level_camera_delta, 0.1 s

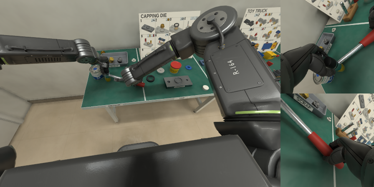R -30 479 381, 0 100 -1, 23 0 97, 0, tips 13 34 103, 19 47 104, 5 47 104, -9 36 47, -18 35 43. L -207 396 429, -13 99 2, -26 -2 -97, 27, tips 13 -12 105, 13 -67 106, 5 -36 62, -8 -34 56, -18 -32 50. Base. Camera 493, 0 84 55, 100 0 0

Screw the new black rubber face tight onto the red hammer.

R500499500500500500499t500512496i499495498m500497498r500500500l500500500 L500498502504484499501t501500500i500500500m500500500r500500500l500500500 B500500500
